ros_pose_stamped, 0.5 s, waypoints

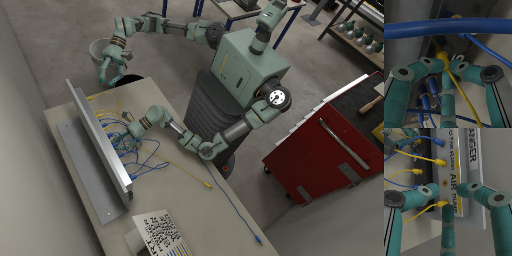R 590 -245 280, 63 56 -54, 78 -46 43, 26, tips 0 -21 146, 18 11 147, -18 11 147. L 650 -52 77, 92 6 -39, -20 -79 -58, 6, tips 0 10 146, 11 -8 146, -8 -4 145. Base. Camera 786 430 1018, -44 -35 -83, -81 55 20
right_pose: {position: {x: 0.5898, y: -0.2449, z: 0.2799}, orientation: {x: -0.708, y: -0.518, z: -0.477, w: 0.047}}
right_gripper: {position: 0.0263}
right_thumb: {thumb_x: 0.0000, thumb_y: -0.0210, thumb_z: 0.1464}
right_index: {index_x: 0.0183, index_y: 0.0106, index_z: 0.1467}
right_middle: {middle_x: -0.0183, middle_y: 0.0109, middle_z: 0.1469}
left_pose: {position: {x: 0.6497, y: -0.0522, z: 0.0771}, orientation: {x: -0.794, y: 0.257, z: -0.513, w: 0.201}}
left_gripper: {position: 0.0058}
left_thumb: {thumb_x: 0.0000, thumb_y: 0.0100, thumb_z: 0.1460}
left_index: {index_x: 0.0112, index_y: -0.0076, index_z: 0.1458}
left_middle: {middle_x: -0.0081, middle_y: -0.0042, middle_z: 0.1453}
base: {forward: 0.0000, left: 0.0000, turn_left: 0.000}

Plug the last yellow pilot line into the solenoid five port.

right_pose: {position: {x: 0.5911, y: -0.2450, z: 0.2791}, orientation: {x: -0.709, y: -0.518, z: -0.476, w: 0.047}}
right_gripper: {position: 0.0266}
right_thumb: {thumb_x: 0.0000, thumb_y: -0.0215, thumb_z: 0.1465}
right_index: {index_x: 0.0189, index_y: 0.0108, index_z: 0.1464}
right_middle: {middle_x: -0.0185, middle_y: 0.0110, middle_z: 0.1463}
left_pose: {position: {x: 0.6498, y: -0.0505, z: 0.0784}, orientation: {x: -0.793, y: 0.255, z: -0.515, w: 0.203}}
left_gripper: {position: 0.0000}
left_thumb: {thumb_x: 0.0000, thumb_y: -0.0018, thumb_z: 0.1401}
left_index: {index_x: -0.0020, index_y: 0.0014, index_z: 0.1376}
left_middle: {middle_x: 0.0056, middle_y: 0.0029, middle_z: 0.1371}
base: {forward: 0.0002, left: -0.0001, turn_left: 0.000}
